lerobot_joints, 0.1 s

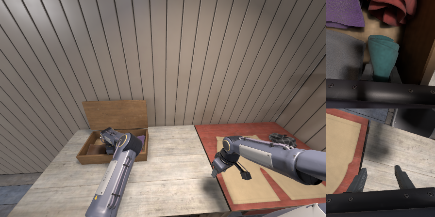R joints 32 3 18 124 -27 51 -17, 320 -317 206, 0 0 -100, -34 94 0, 59. L joints -17 83 -77 67 65 66 46, 589 318 33, 0 0 -100, -100 1 0, 24. Torso joints 563. Base. Camera 62 -7 796, 83 -6 -56, -8 -100 0
{"right_j1.pos": 32.2, "right_j2.pos": 3.2, "right_j3.pos": 17.9, "right_j4.pos": 124.2, "right_j5.pos": -26.6, "right_j6.pos": 50.5, "right_j7.pos": -17.5, "right_grip.pos": 54, "left_j1.pos": -17.3, "left_j2.pos": 83.4, "left_j3.pos": -76.8, "left_j4.pos": 67.2, "left_j5.pos": 64.6, "left_j6.pos": 65.8, "left_j7.pos": 45.6, "left_grip.pos": 21, "t1.pos": 562.9, "forward.pos": 0.0, "left.pos": 0.0, "turn_left.pos": 0.0}

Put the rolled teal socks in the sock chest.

{"right_j1.pos": 32.2, "right_j2.pos": 3.2, "right_j3.pos": 17.9, "right_j4.pos": 124.2, "right_j5.pos": -26.6, "right_j6.pos": 50.5, "right_j7.pos": -17.5, "right_grip.pos": 54, "left_j1.pos": -17.3, "left_j2.pos": 83.5, "left_j3.pos": -76.7, "left_j4.pos": 67.1, "left_j5.pos": 64.6, "left_j6.pos": 65.7, "left_j7.pos": 45.7, "left_grip.pos": 30, "t1.pos": 563.0, "forward.pos": 0.0, "left.pos": -0.1, "turn_left.pos": 0.0}
